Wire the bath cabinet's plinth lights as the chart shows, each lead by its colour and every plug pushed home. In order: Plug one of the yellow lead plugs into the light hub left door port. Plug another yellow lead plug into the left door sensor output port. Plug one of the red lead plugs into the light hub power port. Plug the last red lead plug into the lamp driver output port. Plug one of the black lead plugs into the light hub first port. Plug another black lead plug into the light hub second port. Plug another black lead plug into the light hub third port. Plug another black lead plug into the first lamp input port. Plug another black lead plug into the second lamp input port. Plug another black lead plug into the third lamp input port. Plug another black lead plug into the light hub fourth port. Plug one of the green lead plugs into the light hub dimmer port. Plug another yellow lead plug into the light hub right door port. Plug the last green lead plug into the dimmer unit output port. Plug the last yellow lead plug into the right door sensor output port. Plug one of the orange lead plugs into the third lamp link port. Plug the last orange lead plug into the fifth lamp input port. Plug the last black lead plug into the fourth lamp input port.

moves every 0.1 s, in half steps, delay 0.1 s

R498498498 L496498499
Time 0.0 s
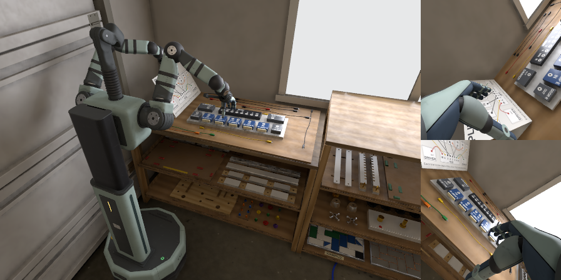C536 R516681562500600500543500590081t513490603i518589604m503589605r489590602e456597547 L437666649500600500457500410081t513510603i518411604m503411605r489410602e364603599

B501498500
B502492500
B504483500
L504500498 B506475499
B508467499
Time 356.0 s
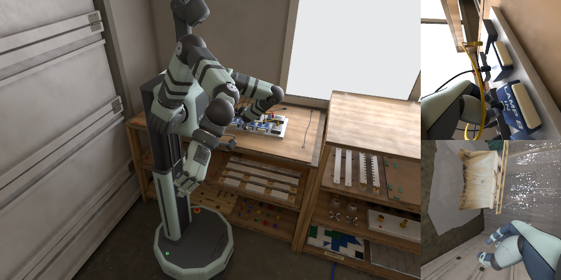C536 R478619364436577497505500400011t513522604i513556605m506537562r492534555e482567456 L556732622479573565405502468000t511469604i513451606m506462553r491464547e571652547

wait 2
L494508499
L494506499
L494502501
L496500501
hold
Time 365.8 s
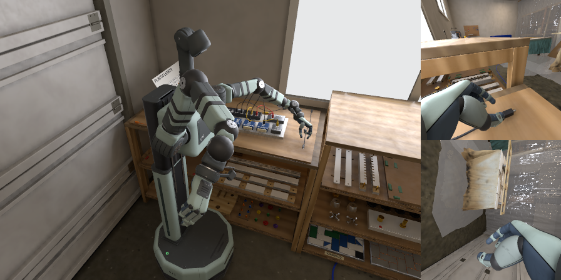C536 R478646365436577496505500400011t513522604i513556605m506537562r492534555e482594456 L630736575476572434406500534012t513478604i513443605m505464562r491466556e559668607

L493528479502502500500
L492526483
L492524487
L493522489
L495518491
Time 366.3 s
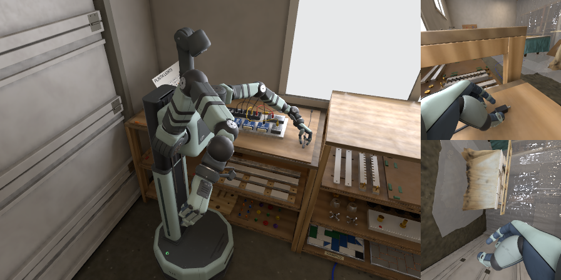C536 R478646365436577497505500400011t513522604i513556605m506537562r492534555e482594456 L629744570476572435406500535012t513478604i513443605m505464562r491466556e560672604

hold
hold
Lt499496499i500503499
L496502499500500500500t500491498i501508498m500500498r500500498
Lt500486496i502513496m500500497
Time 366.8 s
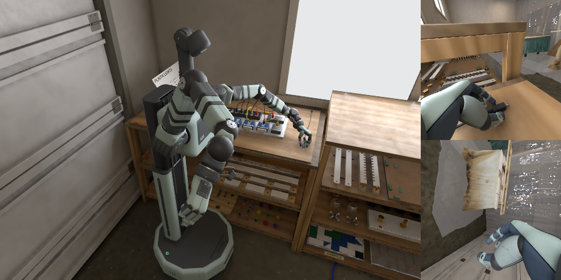C536 R478646365436577496505500400011t513522604i513556605m506537562r492534555e483594456 L629745569476572435406500535010t514477604i513445605m505464562r491466556e561674603

Lt500487497r500500497
R496500501 Lt499492498i501506498m500500497
L496498499t499498500i500501500r500500498
L494500497t498506501i499495502m500500497r500500498
L491500495m500500499r500499498
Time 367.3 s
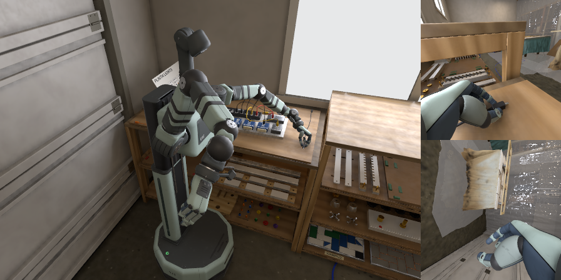C536 R478646365436577496505500400011t513522604i513556605m506537562r492534555e482594456 L629746569476572435406500535002t515471603i514449604m505464558r492466552e561674603

L491500495i499496501m500500501r500499500
Lm500500503r500500502
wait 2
Lt499497500i500502500m500500502r500500502
Lt500491498i501508498m500499500r500500499
Lt500486496i502513496m500500498r500500498
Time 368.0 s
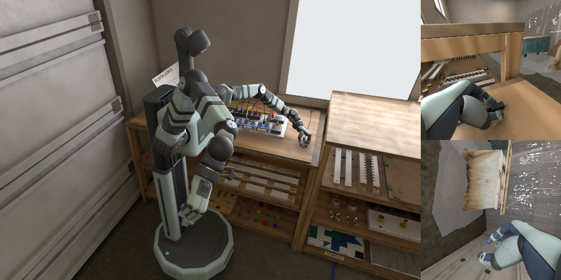C536 R478646365436577496505500400011t513522604i513556605m506537562r492534555e482594456 L628745569476572435406500535006t514474604i513447605m505464560r492466553e561673604

Lt500486495i502513495
Li502512496m500500497r500500498
Lr500500498
Lm500500497r500500498
Lt500488496i501513495r500499498
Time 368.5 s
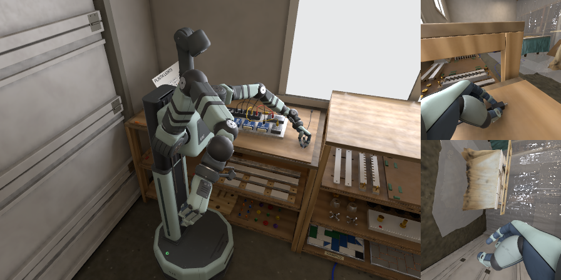C536 R478646365436577496505500400011t513522604i513556605m506537562r492534555e482594456 L628746569476572435406500535001t515470603i515451604m505463557r492466551e561673604

hold
Lm500500498r500499498
hold
hold
L496486499
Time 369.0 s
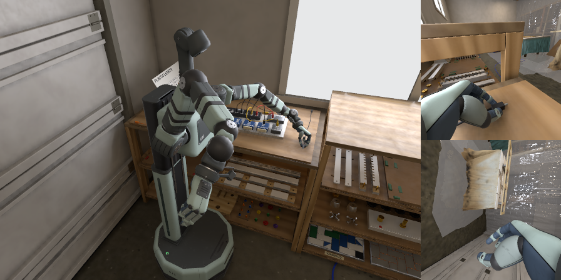C536 R478646365436577497505500400011t513522604i513556605m506537562r492534555e482594456 L628745569476572435406500535001t514470603i514451604m505463554r492465548e561673604

L495472495t500487496m500499499r500499499
L492462487t500489496i501510496
L487464477504500498500t500494498i501505498
L482466468506500497500t500496499i501504499
L479468460508500497500
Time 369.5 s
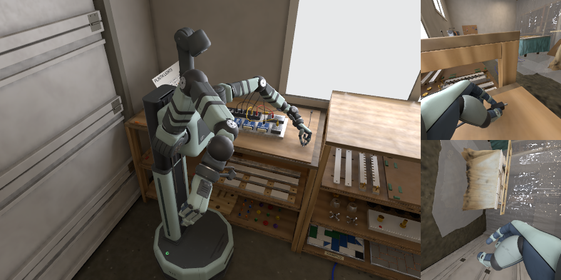C536 R478646365436577496505500400011t513522604i513556605m506537562r492534555e482594456 L627739565477573436406500535001t514470603i513450604m505462553r491464547e560663606

L474472451510500497500m500500501r500500501
L468476442512498496500
L466480438512498496500
L466482438510500497500
L466484440512500496500
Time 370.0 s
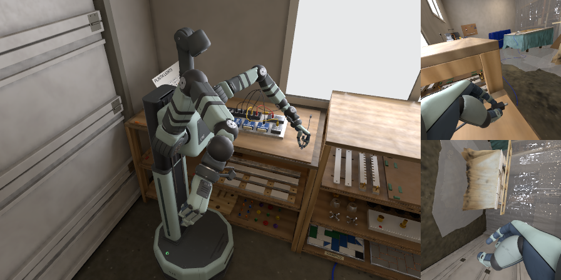C536 R478646365436577496505500400011t513522604i513556605m506537562r492534555e482594456 L619733551480579443406500533002t514471604i514450605m505462553r491464547e559647605

L466486442514500496500
L467486446514500496500
L467486448516498496500
L465486446515498494500
L465488444515500494500e507468461
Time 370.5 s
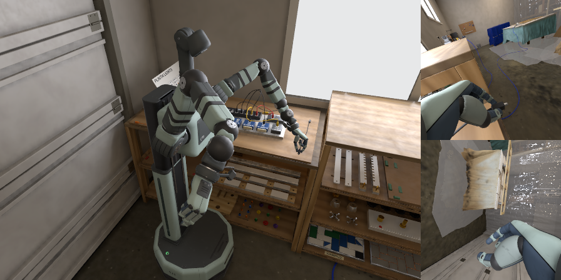C536 R478646365436577496505500400011t513522604i513556605m506537562r492534555e482594456 L611730537483587453405499532002t514471604i514450605m505462553r491464547e561636598

L465490444517500494500
L465490446518498496500
L465490446516498496500
L463490446515498494500
L459492449515498494500
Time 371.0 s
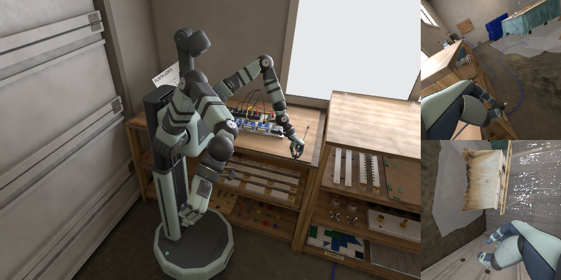C536 R478646365436577496505500400011t513522604i513556605m506537562r492534555e482594456 L602728523488594467405499531002t514471604i514450605m505462553r491464547e563627585

L457494449517500494500
L459498451516500496500t501495499
L464500456514498496500
L470502468512498496500
L475500477508500497500
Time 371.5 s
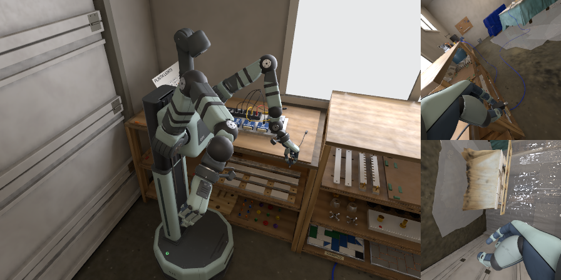C536 R478647364436577497505500400011t513522604i513556605m506537562r492534555e482594456 L592728510494598481405500530002t514471604i514450605m505462553r491464547e562619561

L486498488504500498500
L496498497
hold
hold
hold
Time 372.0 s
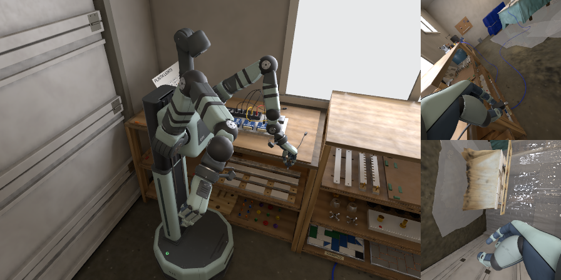C536 R478646365436577497505500400011t513522604i513556605m506537562r492534555e482594456 L590728508495598483405500530002t514471604i514450605m505462553r491464547e561619557

hold
L500500502
L501500504
hold
hold
L498498502
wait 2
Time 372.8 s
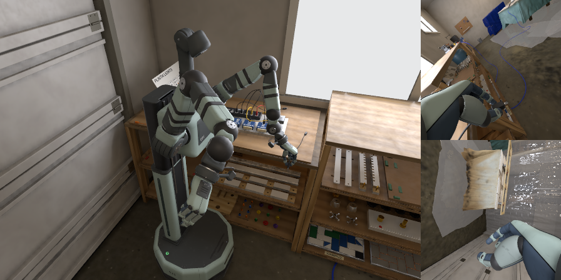C536 R478647364436577497505500400011t513522604i513556605m506537562r492534555e482594456 L590728509495598483405500530002t514471604i514450605m505462553r491464547e562619558

hold
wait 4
B498500500
B490499500
B476498500
B462497499
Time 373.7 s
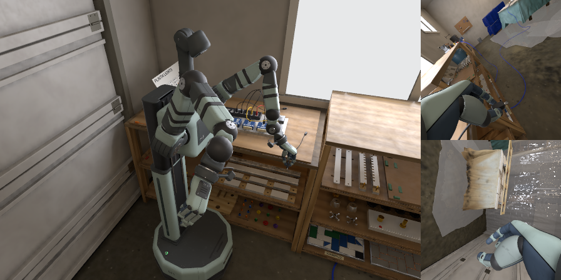C536 R477647365436577497505500400011t513522604i513556605m506537562r492534555e481594457 L589729510494598483405500530002t514471604i514450605m505462553r491464547e560619558

B451496499
B444495499
B439495499
B438495499
B441495499
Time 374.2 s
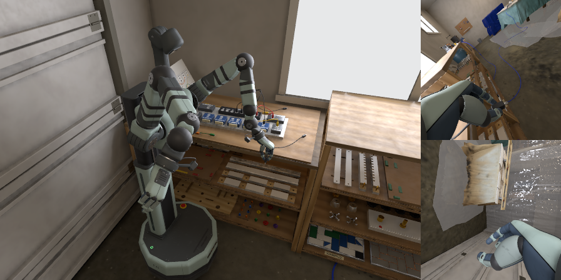C536 R445646378436577497505500400011t513522604i513556605m506537562r492534555e450594470 L558728522495598482405500530002t514471604i514450605m505462553r491464547e530619571

Lt501494498 B448496499
B458497499
B470498500
B483498500
hold
